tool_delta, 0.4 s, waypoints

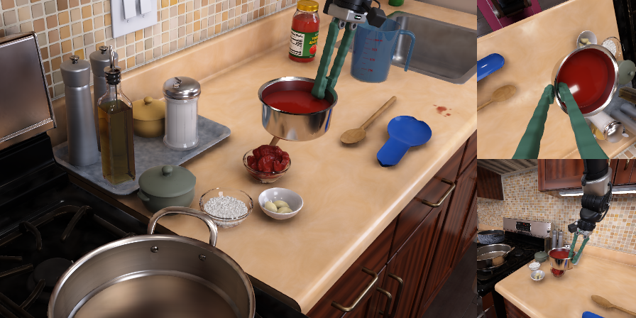R 186 477 1032, -20 97 -15, -74 -25 -62, 6. Camera 1559, 3 53 85, 100 -5 0

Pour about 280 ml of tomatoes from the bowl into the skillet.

R538590506499506476494
